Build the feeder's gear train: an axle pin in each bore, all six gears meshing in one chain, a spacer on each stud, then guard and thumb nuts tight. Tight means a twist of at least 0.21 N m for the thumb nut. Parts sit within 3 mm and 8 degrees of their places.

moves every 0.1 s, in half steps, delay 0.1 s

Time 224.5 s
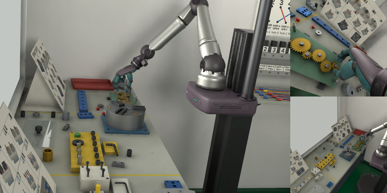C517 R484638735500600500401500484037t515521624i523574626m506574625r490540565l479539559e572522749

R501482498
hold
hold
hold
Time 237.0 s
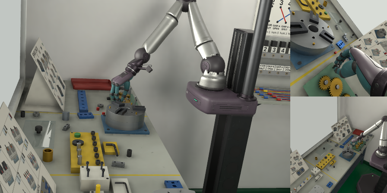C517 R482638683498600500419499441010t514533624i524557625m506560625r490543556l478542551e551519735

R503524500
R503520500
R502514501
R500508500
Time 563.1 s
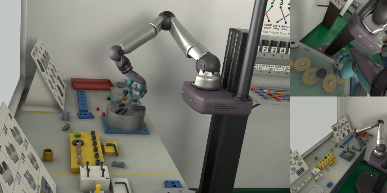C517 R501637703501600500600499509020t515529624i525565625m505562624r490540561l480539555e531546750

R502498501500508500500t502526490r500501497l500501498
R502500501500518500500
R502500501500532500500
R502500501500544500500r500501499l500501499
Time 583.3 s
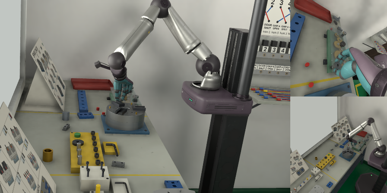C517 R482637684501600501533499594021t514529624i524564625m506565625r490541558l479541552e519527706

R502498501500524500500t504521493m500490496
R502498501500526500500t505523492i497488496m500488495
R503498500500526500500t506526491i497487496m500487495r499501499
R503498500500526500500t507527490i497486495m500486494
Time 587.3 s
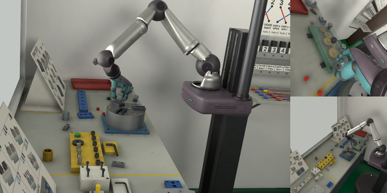C517 R482637684501600500571499570032t514523624i523570625m507570625r490541559l479540554e516531707

Rr500499503
Rt501498500r500500502l500500502
Rt501500501r500500502
Rr500500502
Rr500500502l500500502
hold
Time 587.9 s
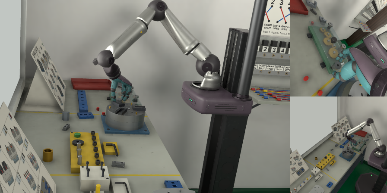C517 R482637684501600500571499570041t515519625i523575626m507575625r490541565l478539558e516531707

Rr500499501
Rr500499501l501500501
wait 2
R502492501
R502484501
R502472501
R502462501t500499500i500501500m499501500
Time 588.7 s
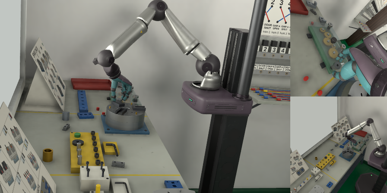C517 R482636684501600500571499570041t515519625i523575626m507575625r490540566l479539559e516531707

R501452498
R501444496500498500500t500495500i500505500m500505500
R503436487500494500500t500495500m500505500
R506430477500490500500t500495500i500505500m500505500
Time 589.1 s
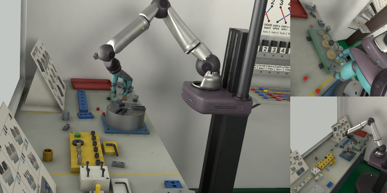C517 R482629684501600500571499571043t515518625i523576626m506576625r490540566l479539559e520527707

R508428468500486500500t500492500i500507500m500507500
R509428464500482500500t500495500i500505500m500504500
R509430461500482500500t500490500i500510500m500510500
R509430461500482500500t500495500i500505500m500505500
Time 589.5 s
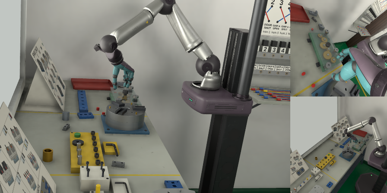C517 R482618679501600500566499575059t515510625i523584626m506584625r490540566l479539559e524522705

R508430460500482500500t500488500i500512500m500512500
R509430458500482500500t500494500i500506500m500506500
R511434462500482500500t500489499i500511499m500511500
R510438466500484500500
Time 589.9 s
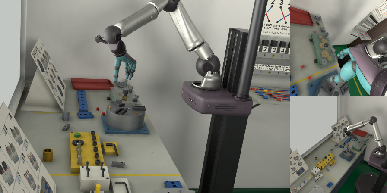C517 R484605672501600501557499582082t514499625i523595626m506595625r490540566l479539559e529517701

R507446469500486500500t501491499i500506500m500509500
R505456475500488500500i500504500m500505500
R505466481498490499500t500496499i500504499m500505500
R505474488
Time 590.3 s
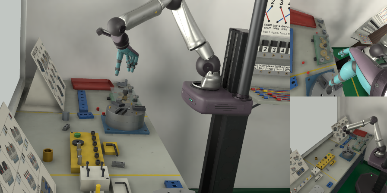C517 R484598667501600501551499586096t515489624i524603625m506604625r490540566l479539559e531515699

R504484493500496500500
hold
hold
hold
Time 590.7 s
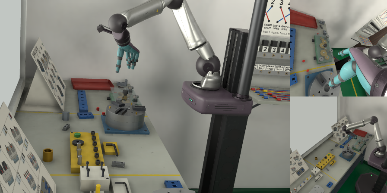C517 R485595665501600500548499588096t515488623i523603625m506606625r490540566l479539559e532515698

hold
hold
hold
hold
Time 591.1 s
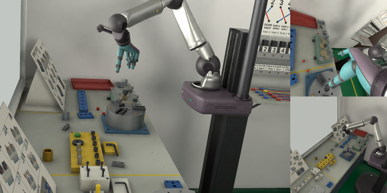C517 R485594665501600501548499588096t515488623i523603625m506606625r490540566l479539559e532515698

hold
hold
hold
hold
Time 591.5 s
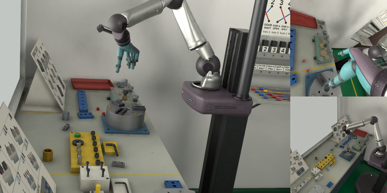C517 R485595665501600501548499588096t515488623i523603625m506606625r490540566l479539559e532515698

done
